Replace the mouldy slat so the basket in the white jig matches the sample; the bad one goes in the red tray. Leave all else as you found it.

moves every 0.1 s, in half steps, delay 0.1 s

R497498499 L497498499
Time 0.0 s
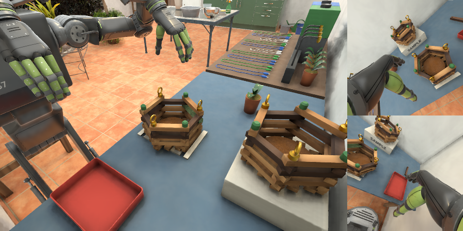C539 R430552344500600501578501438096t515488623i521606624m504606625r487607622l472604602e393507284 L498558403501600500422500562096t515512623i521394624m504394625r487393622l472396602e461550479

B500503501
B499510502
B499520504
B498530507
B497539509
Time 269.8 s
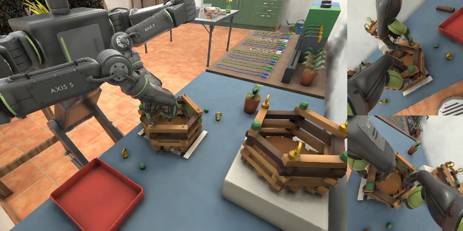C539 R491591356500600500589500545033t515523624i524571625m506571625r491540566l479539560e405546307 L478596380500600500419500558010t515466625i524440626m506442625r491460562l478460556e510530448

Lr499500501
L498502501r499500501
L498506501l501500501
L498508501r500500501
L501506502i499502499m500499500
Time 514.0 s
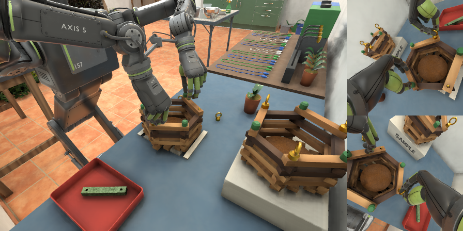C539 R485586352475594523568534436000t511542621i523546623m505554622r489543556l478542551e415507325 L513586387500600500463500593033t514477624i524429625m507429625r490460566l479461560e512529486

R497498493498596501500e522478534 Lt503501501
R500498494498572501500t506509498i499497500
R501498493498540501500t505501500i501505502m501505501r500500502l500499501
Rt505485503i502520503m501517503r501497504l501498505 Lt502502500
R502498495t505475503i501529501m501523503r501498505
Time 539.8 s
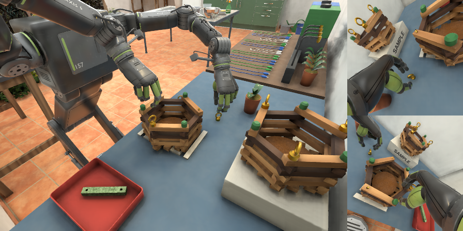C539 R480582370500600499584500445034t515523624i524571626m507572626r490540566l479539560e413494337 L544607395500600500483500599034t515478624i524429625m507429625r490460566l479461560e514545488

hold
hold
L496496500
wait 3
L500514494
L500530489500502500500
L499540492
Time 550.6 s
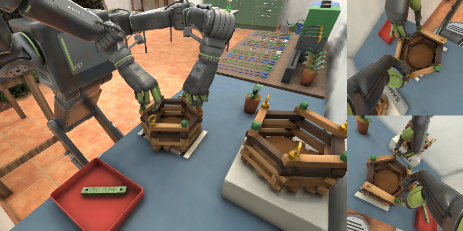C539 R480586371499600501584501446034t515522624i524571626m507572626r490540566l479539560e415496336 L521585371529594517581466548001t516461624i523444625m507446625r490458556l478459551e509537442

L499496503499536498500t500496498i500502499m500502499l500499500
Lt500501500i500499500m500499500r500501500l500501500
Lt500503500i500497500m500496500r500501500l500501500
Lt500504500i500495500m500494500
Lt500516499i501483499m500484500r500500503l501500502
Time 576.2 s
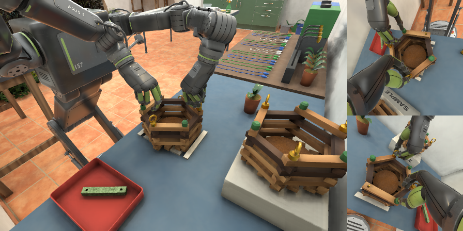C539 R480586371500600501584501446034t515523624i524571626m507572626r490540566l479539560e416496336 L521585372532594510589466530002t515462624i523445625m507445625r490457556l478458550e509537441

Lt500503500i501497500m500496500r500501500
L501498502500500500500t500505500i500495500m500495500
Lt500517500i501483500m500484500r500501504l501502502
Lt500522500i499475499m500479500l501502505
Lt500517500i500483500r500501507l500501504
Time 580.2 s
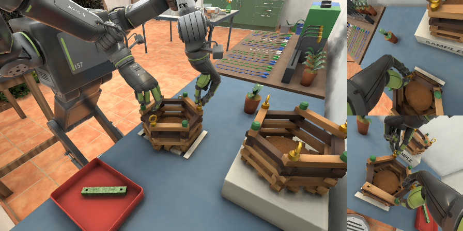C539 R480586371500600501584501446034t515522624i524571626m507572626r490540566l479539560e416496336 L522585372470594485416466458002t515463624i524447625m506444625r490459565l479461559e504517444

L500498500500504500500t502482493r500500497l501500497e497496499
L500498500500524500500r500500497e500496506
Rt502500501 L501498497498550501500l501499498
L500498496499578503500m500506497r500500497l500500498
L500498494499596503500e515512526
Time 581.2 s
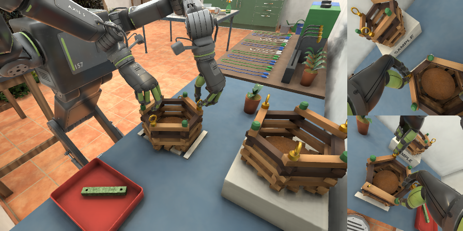C539 R480586371499600501584501446034t515522624i524571626m507572626r490540566l479539560e416496336 L522585372479594527442466574001t515462624i523446626m507445625r490459557l478460552e509524453

L491498499500606500500t500485495m499506497
L492498501498606501500t500487495i499507497m499505498r500499499l500499499e507532491
L492498501501606502500t500488496e501530482
L493498503500606500500t501486495e500528472
L493498503500606500500i498508497e494522470
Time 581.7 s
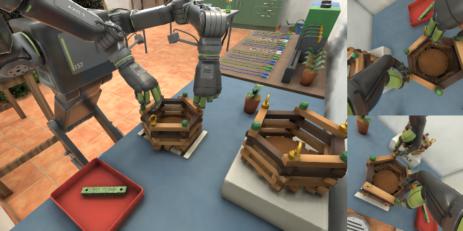C539 R480586371500600501584501446034t515522624i524571626m507572626r490540566l479539560e416496336 L521585371512594532532466588001t515462624i524446625m506444625r490457556l478458551e511533450

L493498505500608500500e490518465
L494498507500604500500e489516463
L496498506500586500500e489510468
L498498505502564499500t500490497i499506498m500504498
L500498504502536499500t500496499i500502499m500501499
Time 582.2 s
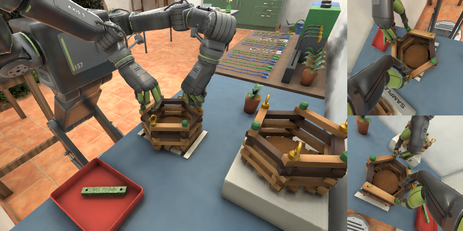C539 R480586371500600501584501446034t515523624i524571626m507572626r490540566l479539560e415496336 L521585372531594512588466534001t515462624i523446626m506445625r490457556l478458551e509537442

Lt500501500i500499500m500499500
L501498502t500503500i500497500m500497500
Lt500505500i500495500m500495500
Lt500516499i500482499m500483500r500500503l501501504
Lt500521500i500476499m500479500r500501504l500501503
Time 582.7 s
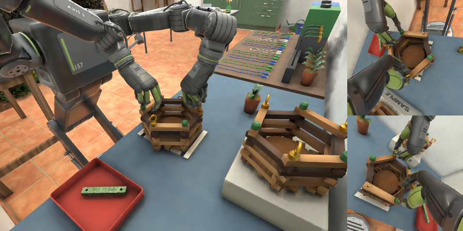C539 R480586371500600501584501446034t515523624i524571626m507572626r490540566l479539560e415496336 L521585372532594511589466529017t515469625i524438625m506437625r490458557l478459552e508537441

Li500483500m500484500r500502507l501502505
Lr500501504l500501503
Lr500500504l500500503
Lr500500502l500500503
Lr500500502l501500502
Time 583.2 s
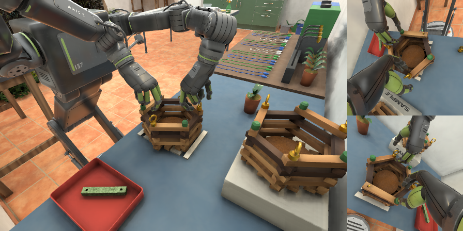C539 R480586371500600501584501446034t515523624i524571626m507572626r490540566l479539560e415496336 L521585372532594511589466529050t514486625i524421625m506421625r490459564l478460558e508537441

L498498501500496500500r500500502
Rt501499501 L500498500500476500500l500500501
L501498497499450498500r500501501
L503498497499424498500e509490529
L503498497500404500500
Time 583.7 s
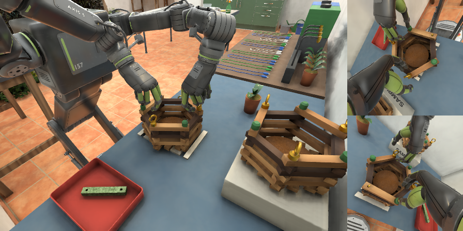C539 R480586371500600501584501446034t515523625i524571626m507572626r490540566l479539560e415496336 L521585372527594522573465559050t515486625i524421625m506421625r490460566l478461559e509536444

L503498497500396500500
L504500498500394500500e506478532
L504500498498394501500
L506498500500394500500e498468522
L505498502500394500500
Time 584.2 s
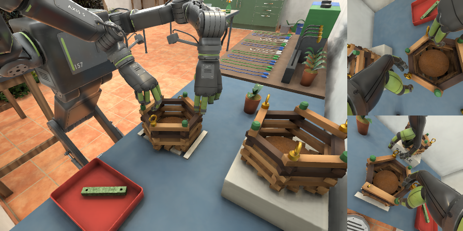C539 R480586371500600501584501446034t515523625i524571626m507572626r490540566l479539560e416496336 L522585372496594534490465593050t515486625i524421625m506421625r490460566l478461559e511529452

L505498502500392500500
L503500503500392500500e488464496
L503498503500394500500t500495500i500505500m500505500
L503498503500394500500
L502498506502394499500t500495500i500505500m500505500e481474475
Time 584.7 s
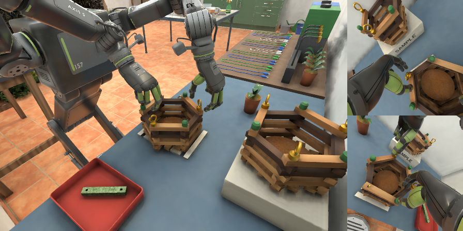C539 R480586371500600501584501446034t515523625i524571626m507572626r490540566l479539560e416496336 L522585372469594514415466541043t515483625i524424625m506424625r490460566l478461559e508521451

L500500506502394499500t500495500i500505500m500504500
L500498506500396500500t500496500i500505500m500504500e481480469
Rt502498500 L500498506500412500500t500496500i500505500m500504500
L497496503502436499500t500495500i500505500m500504500
L496500502502466499500t500495500i500505500m500504500
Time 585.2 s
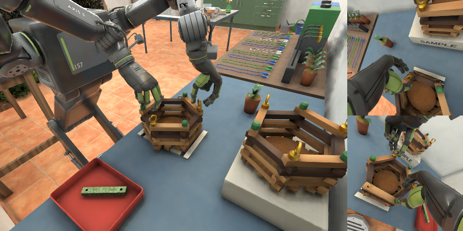C539 R480586371500600501584501446034t515522624i524571626m507572626r490540566l479539560e416496336 L522585372469594486414466462030t515476625i524432626m506431625r490460566l478461559e503516444

L498500501500490500500t500495500i500505500m500504500
Lt500495500i500506500m500504500
Lt500495500i500506500m500504500
Lt500495500i500506500m500504500
Lt500495500i500506500m500504500
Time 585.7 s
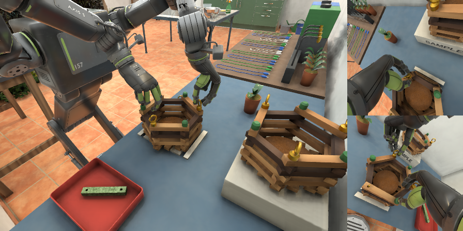C539 R480586371500600501584501446034t515522624i524571626m507572626r490540566l479539560e416496336 L522585372470594485416466459015t515469625i524441626m506437625r490460566l478461559e503517444

Lt500495500i500506500m500504500
Rt501499501 Lt500494500i500506500m500504501
Lt500494499i500505499m500505500
Lt500498500i500502500m500505500
Lt500498499i499502499m500501499
Lt501491497i498506498m500503498r500500499
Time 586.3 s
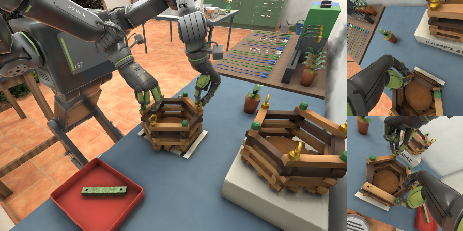C539 R480586371500600501584501446034t515523624i524571626m507572626r490540566l479539560e416496336 L522585372470594485415466459004t515464625i524446626m506443626r490460566l478461559e503517444

L498498501500504500500t501484495i498508497m500506497r500500497l501500498
L499498498500524500500t502481493i498510496m500508496
L501498497500550500500r500500497l501499497
Rt501499501 L500498496498578501500i497510496r500500497e512506523
L498498494498596501500m499506497r500500497l500500498
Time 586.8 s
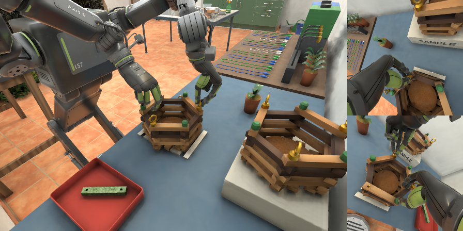C539 R480586371500600501584501446034t515523624i524571626m507572626r490540566l479539560e416496336 L522585372466594497406466491001t515462624i525448626m507444625r490460562l479460556e505517447

L497498493498604501500r500500497l500500498
L495498493501606502500e518526523
Rt502499501 L494498496500606500500r500499497l500499498e516524517
L492498497498606501500
L492498497498606501500l500499498
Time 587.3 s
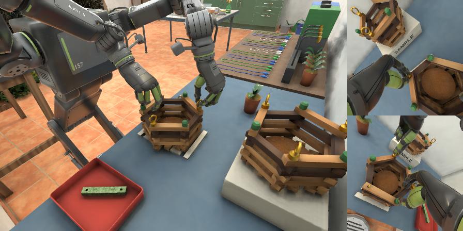C539 R480586371500600501584501446034t515522625i524571626m507572626r490540566l479539560e416496336 L522585371479594527442466574001t515462624i524447626m506444625r491459558l479459553e509524453

L491498499500606500500r499499499l500499498e509532494
L491498499500608500500e504528488
L492498501500608500500e503530480
Rt502499500 L493498503500606500500r500499499e500532474
L493498505500606500500e496526469
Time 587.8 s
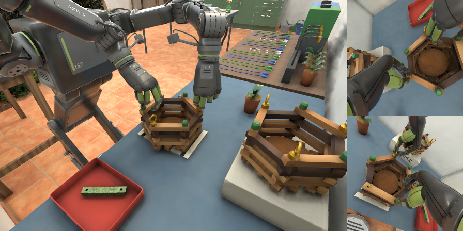C539 R480586371500600501584501446034t515522625i524571626m507572626r490540566l479539560e416496336 L521586371512594532532466588001t515462624i524447626m506444625r490458557l478458551e511533450

L493498505500606500500e491518463
L494498507500604500500e490514459
L496496506502586499500e488510466
L498498505502564499500t502487495i498508497m500505498r500499500
L500498504499536498500t501496499i499503499m500502500
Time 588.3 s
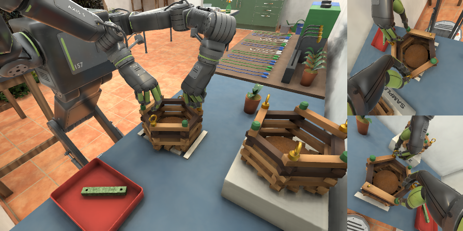C539 R480586371500600501584501446034t515522624i524571626m507572626r490540566l479539560e416496336 L521586372531594512588467534001t515462624i524447626m507444625r490458556l478458551e509537442

Lt500501500i500499500m500499500r500501500
Lt500503500i500497500m500497500r500501500
Lt500505500i500495500m500495500
Rt501499501 L500498500t500517500i500481499m500483500r500500503l501502502
Lt500521500i499474498m500479500r500501504l500501502
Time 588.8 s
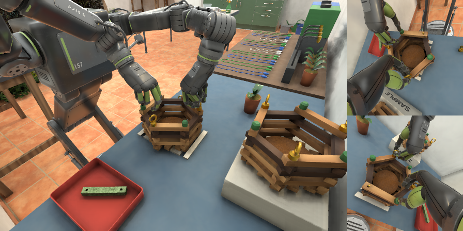C539 R480586371500600501584501446034t515523624i524571626m507572626r490540566l479539560e416496336 L521585372533594510589466529017t515470625i524438626m507436625r490458557l478459552e508537441

Li499481499m500485500r500501507l500502505
Lt500508500i500492500l500501504
Li500500501r500500504
Ll500500502
Li500501500r500500502
L498498501500496500500l500500502
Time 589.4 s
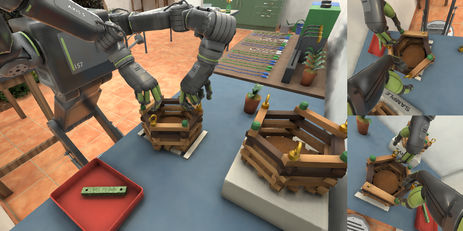C539 R480586371500600501584501446034t515523624i524571626m507572626r490540566l479539560e416496336 L521585372533594510589466529050t515486625i523421626m507421625r490459565l478461557e508537441

L500498500500476500500
L501498497500450500500l501500501
L503500497500422500500e508488525
L503500497500404500500
L503498497500396500500
